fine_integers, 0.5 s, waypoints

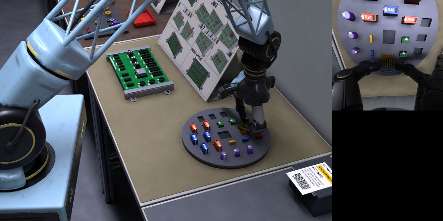R 614 358 47, -1 3 -100, -26 97 3, 31, tips 0 -28 158, 30 125 157, 0 26 160, -30 124 157. Camera 346 -684 919, 2 79 -62, 100 -3 0
61380,35818,4701,4103,-31073,-506,3102,0,-2846,15763,3034,12480,15682,0,2586,15954,-3034,12448,15714

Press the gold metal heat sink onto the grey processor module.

61388,35857,4027,4114,-31126,-516,3124,0,-2848,15769,3034,12523,15639,0,2568,15967,-3034,12486,15677
